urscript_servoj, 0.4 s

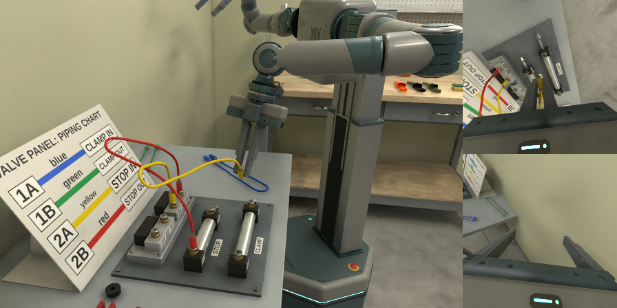R joints 7 82 51 138 -82 94 24, 422 -434 483, 76 14 -64, 30 -94 16, 128. L joints 93 76 -97 106 -105 75 -99, 586 542 169, 28 12 -95, -73 67 -13, 13. Torso joints 783. Base. Camera 839 1250 549, -28 -87 -41, -95 30 0
servoj([0.1178, 1.4318, 0.8952, 2.4043, -1.4390, 1.6423, 0.4222]) # right
rq_move(0) # right
servoj([1.6286, 1.3326, -1.6993, 1.8499, -1.8346, 1.3113, -1.7361]) # left
rq_move(228) # left
set_torso([0.783])
set_base([0.000, 0.000, 0.0000])

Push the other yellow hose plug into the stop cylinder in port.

servoj([0.1156, 1.4255, 0.8939, 2.4080, -1.4439, 1.6426, 0.4210]) # right
servoj([1.4937, 1.2248, -1.7989, 2.0085, -2.4889, 1.3403, -1.4257]) # left
rq_move(254) # left
set_torso([0.785])
set_base([0.000, 0.000, -0.0002])
